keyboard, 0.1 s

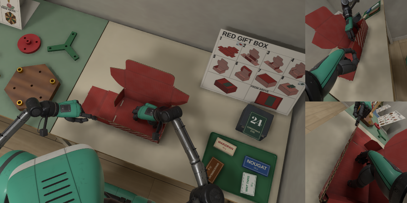R -5 1210 423, -1 100 1, -90 -1 44, 72, tips 15 2 124, 21 90 125, 4 89 125, -12 91 122, -28 91 108. L -282 1184 425, 21 98 4, -96 21 -20, 0, tips 33 -78 94, 29 -109 121, 5 -40 64, -10 -37 58, -22 -37 54. Base. Camera 1226, 2 92 40, 100 -2 0

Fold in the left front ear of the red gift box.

R> x2 L> d7 r1 w10 e2
